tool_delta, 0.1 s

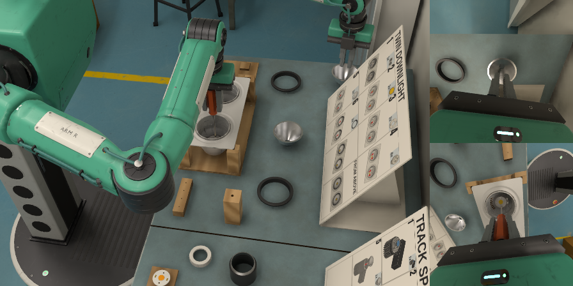R -64 923 958, 0 100 -1, -98 0 19, 25. L 300 987 1172, 0 100 0, 93 0 -36, 9. Base. Camera 1868, -5 74 67, 100 6 0

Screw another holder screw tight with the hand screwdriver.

R499500504500500528475 L500500500500500500501 B500500500
